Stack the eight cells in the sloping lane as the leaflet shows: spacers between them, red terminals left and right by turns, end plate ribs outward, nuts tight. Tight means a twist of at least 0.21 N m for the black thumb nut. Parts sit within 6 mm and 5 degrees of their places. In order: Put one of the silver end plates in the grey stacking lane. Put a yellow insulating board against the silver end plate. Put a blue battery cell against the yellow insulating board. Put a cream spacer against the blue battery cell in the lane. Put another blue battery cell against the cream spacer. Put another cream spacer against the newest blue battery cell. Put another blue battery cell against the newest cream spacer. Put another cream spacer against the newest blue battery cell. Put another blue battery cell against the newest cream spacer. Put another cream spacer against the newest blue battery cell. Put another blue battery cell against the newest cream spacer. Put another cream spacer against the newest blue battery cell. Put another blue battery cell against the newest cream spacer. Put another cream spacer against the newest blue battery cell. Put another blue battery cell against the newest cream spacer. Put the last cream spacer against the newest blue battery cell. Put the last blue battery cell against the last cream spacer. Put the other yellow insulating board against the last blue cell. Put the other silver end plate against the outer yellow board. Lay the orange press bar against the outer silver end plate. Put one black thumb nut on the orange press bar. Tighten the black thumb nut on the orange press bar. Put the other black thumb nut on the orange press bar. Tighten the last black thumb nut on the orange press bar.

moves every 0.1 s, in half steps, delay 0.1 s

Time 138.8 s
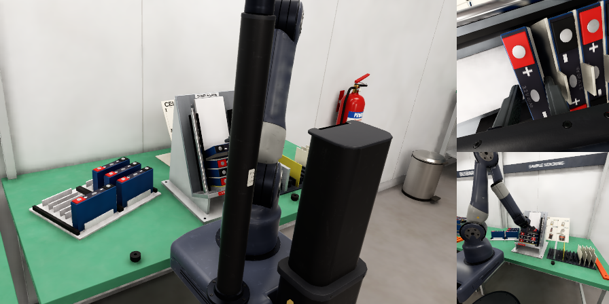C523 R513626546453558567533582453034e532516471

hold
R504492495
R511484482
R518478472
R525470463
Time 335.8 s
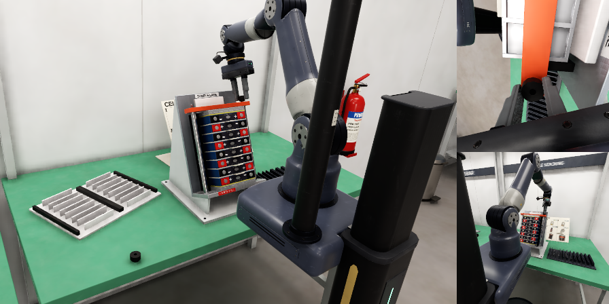C523 R522592579524591466427540556029e542511526

R501500498525600463500
R501500498527602462500
R501500498525600463500
R501500498525600463500
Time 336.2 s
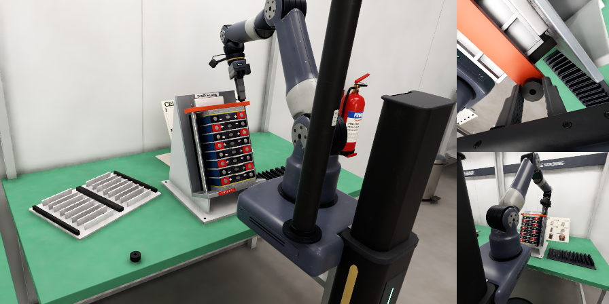C523 R522592579524591466498535594029e542511526

R501500498527600462500
R501500498527602462500
R501500498527602464500
R501500498527600464500
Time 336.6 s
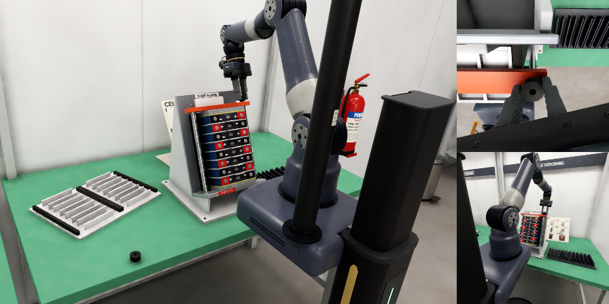C523 R522592579524591466570508571029e542511526

R501500498525600463500
R501500498525600463500
R501500498527602462500
R501500498527602462500
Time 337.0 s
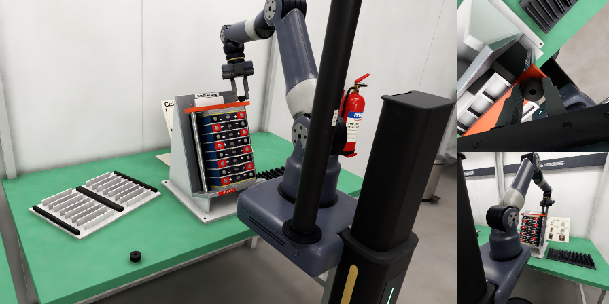C523 R522592579524591466597476504029e542511526

R502498499527600464500
R502498499527600464500
R502498499525600463500
R502498501525600463500
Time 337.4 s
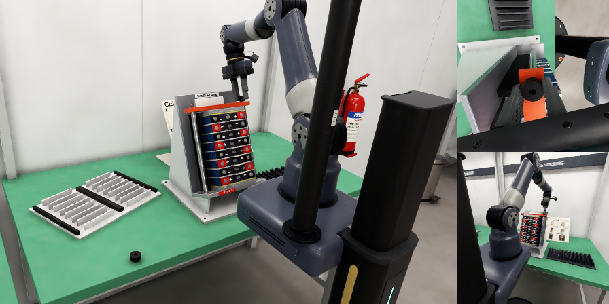C523 R522592579524591466563459434029e542511526

R502498501527602462500
R502498499525600463500
R502498499525602461500
R502498499525600461500
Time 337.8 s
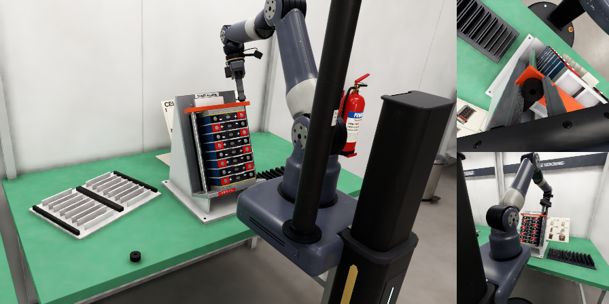C523 R522593579523591466488468406029e542511526

R502498499525598463500
R502498499521578470500
R502496499514556479500
R502496499508530488500
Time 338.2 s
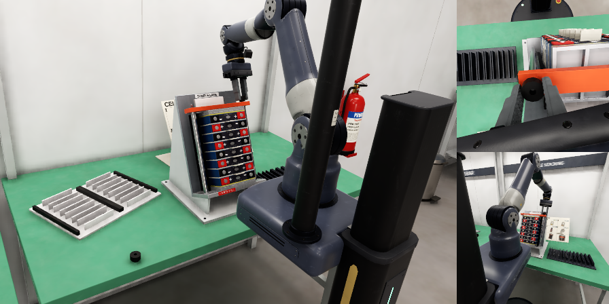C523 R522593579524591466428493431029e542511526

R502496499503510497500
hold
hold
hold
R501496498500500500515
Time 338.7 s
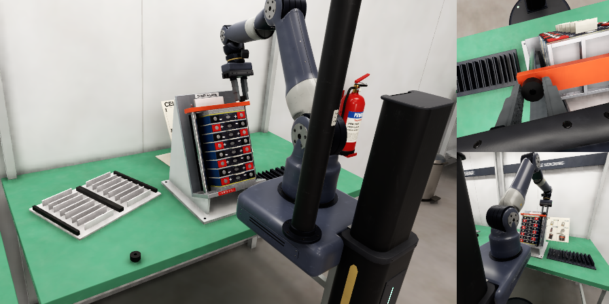C523 R522593579523591466422497437029e542511526

R501496498500500500509
R502498501
hold
R502500499498496501500
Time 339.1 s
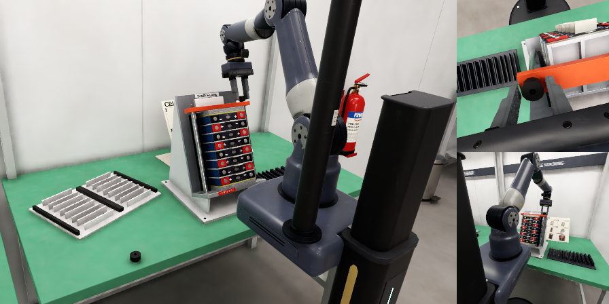C523 R522592579523591467422497437038e542511526

R501500496494478507500
R501500496489458516500
R501498498482432526500
R502498499478410533500
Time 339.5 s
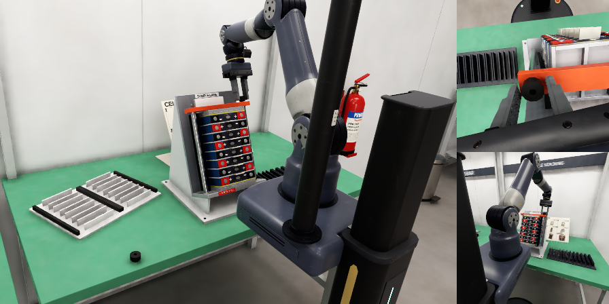C523 R522592579524591466433490426038e542511526

R502498499475402537500
R501498498475400537500
R501498498475402537500
R501498498473400536500
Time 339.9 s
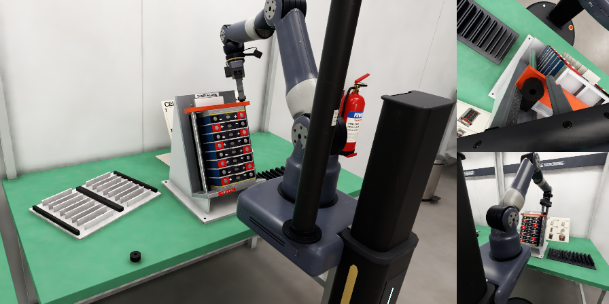C523 R522592579524591467502465406038e542511526

R502498499473398538500
R502500499473400538500
R502498499475400539500
R502498499475402537500
